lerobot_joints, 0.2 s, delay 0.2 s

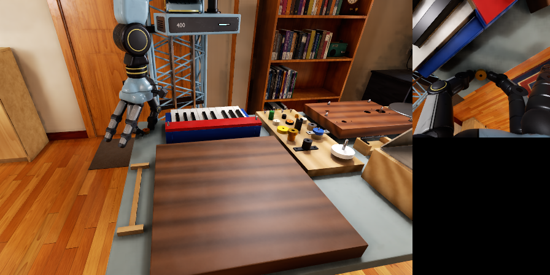R joints 31 49 -7 125 42 8 -22, 455 -296 -13, 0 1 -100, 57 -82 -1, 25, tips 0 -26 176, 30 124 158, 0 22 178, -30 125 157. Torso joints 580. Camera 1136 -387 337, -78 37 -51, 42 91 1
{"j1.pos": 30.6, "j2.pos": 49.3, "j3.pos": -7.0, "j4.pos": 125.2, "j5.pos": 42.4, "j6.pos": 8.1, "j7.pos": -22.3, "grip.pos": 16, "thumb_x.pos": 0.0, "thumb_y.pos": -26.1, "thumb_z.pos": 175.6, "index_x.pos": 30.3, "index_y.pos": 123.8, "index_z.pos": 157.9, "middle_x.pos": 0.0, "middle_y.pos": 22.1, "middle_z.pos": 177.7, "ring_x.pos": -30.3, "ring_y.pos": 124.5, "ring_z.pos": 156.9, "t1.pos": 579.6}

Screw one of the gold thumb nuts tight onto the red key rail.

{"j1.pos": 27.1, "j2.pos": 46.1, "j3.pos": -11.0, "j4.pos": 126.4, "j5.pos": 45.1, "j6.pos": 11.3, "j7.pos": -24.3, "grip.pos": 5, "thumb_x.pos": 0.0, "thumb_y.pos": -21.0, "thumb_z.pos": 174.3, "index_x.pos": 30.3, "index_y.pos": 122.9, "index_z.pos": 159.2, "middle_x.pos": 0.0, "middle_y.pos": 13.8, "middle_z.pos": 175.2, "ring_x.pos": -30.3, "ring_y.pos": 120.5, "ring_z.pos": 160.4, "t1.pos": 581.0}
